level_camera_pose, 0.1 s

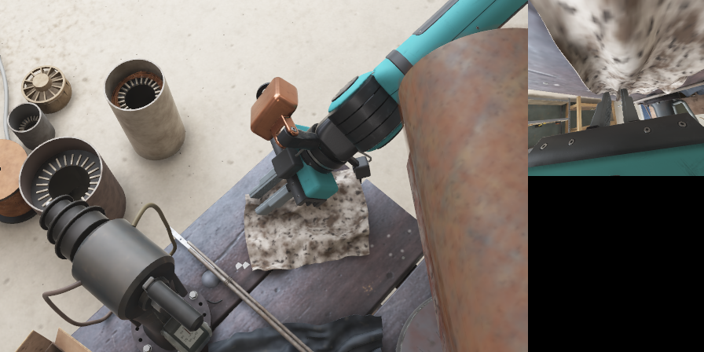R -85 938 411, -69 68 -24, 34 0 -94, 19. Camera 1555, -8 90 43, 100 9 0
R479734353431568476534500406019

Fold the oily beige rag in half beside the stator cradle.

hold
